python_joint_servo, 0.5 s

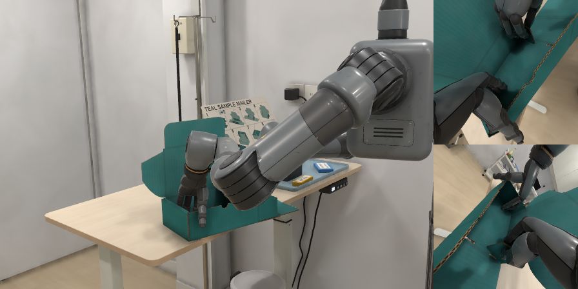R joints 0 42 -39 127 9 -60 4, 473 -143 934, 26 -23 -94, 70 71 2, 0, tips 15 39 122, 24 52 124, 6 52 123, -13 52 120. L joints 41 39 -61 106 43 -71 16, 519 45 924, -8 29 -95, -62 74 27, 96, tips 18 10 123, 29 -101 125, 6 -104 125, -18 -102 121. Torso joints 766. Base. Camera 13 1154 1392, 36 -91 -21, -93 -36 -3
right.servo_j([0.008, 0.730, -0.678, 2.210, 0.155, -1.050, 0.073])
right.gripper.move(0.000)
right.move_thumb(0.015, 0.039, 0.122)
right.move_index(0.024, 0.052, 0.124)
right.move_middle(0.006, 0.052, 0.123)
right.move_ring(-0.013, 0.052, 0.120)
left.servo_j([0.723, 0.681, -1.072, 1.845, 0.744, -1.233, 0.283])
left.gripper.move(0.096)
left.move_thumb(0.018, 0.010, 0.123)
left.move_index(0.029, -0.101, 0.125)
left.move_middle(0.006, -0.104, 0.125)
left.move_ring(-0.018, -0.102, 0.121)
torso.move(0.766)
base.move(0.000, 0.000, 0.000)

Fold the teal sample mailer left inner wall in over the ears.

right.servo_j([0.010, 0.724, -0.686, 2.172, 0.173, -1.035, 0.070])
right.move_thumb(0.022, 0.071, 0.106)
right.move_index(0.022, 0.030, 0.113)
right.move_middle(0.006, 0.044, 0.119)
right.move_ring(-0.013, 0.049, 0.119)
left.servo_j([0.835, 0.744, -1.062, 1.711, 1.143, -1.184, -0.387])
left.move_thumb(0.017, 0.012, 0.122)
left.move_index(0.029, -0.106, 0.124)
left.move_middle(0.006, -0.106, 0.125)
left.move_ring(-0.018, -0.107, 0.121)
torso.move(0.765)
